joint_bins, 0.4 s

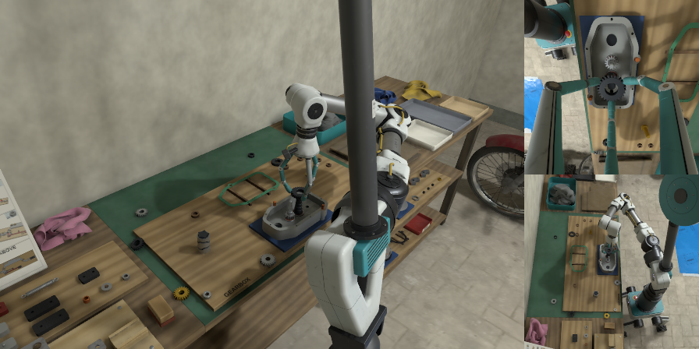R joints 111 75 -71 131 -70 108 -82, 355 -263 124, 0 0 -100, 78 -62 0, 49, tips 0 -31 199, 27 16 199, -27 16 199. Torso joints 183. Base. Camera -138 632 872, 48 -67 -56, -80 -60 3

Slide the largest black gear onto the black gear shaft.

124 131 127 130 124 125 126 51 128 128 128 128 128 128 128 128 128 128 128 128 128
